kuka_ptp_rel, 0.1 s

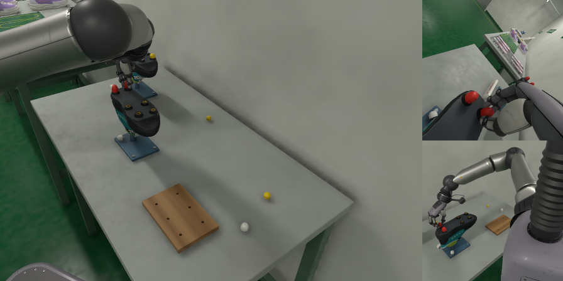R joints 138 63 29 107 133 40 135, 473 -199 186, 0 0 -100, 52 86 0, 10, tips 11 28 104, 20 50 106, 4 51 105, -8 36 47. Torso joints 777. Base. Camera -194 -743 619, 73 31 -61, 40 -92 2

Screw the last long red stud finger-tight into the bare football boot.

PTP_REL {A1 -5.72, A2 -1.28, A3 5.69, A4 -5.23, A5 5.16, A6 7.84, A7 -12.99}
GRIP(15.2)
SET_thumb({thumb_x -0.5, thumb_y -1.8, thumb_z 0.1})
SET_index({index_x -0.1, index_y 1.2, index_z 0.1})
SET_middle({middle_x 0.0, middle_y 1.7, middle_z 0.2})
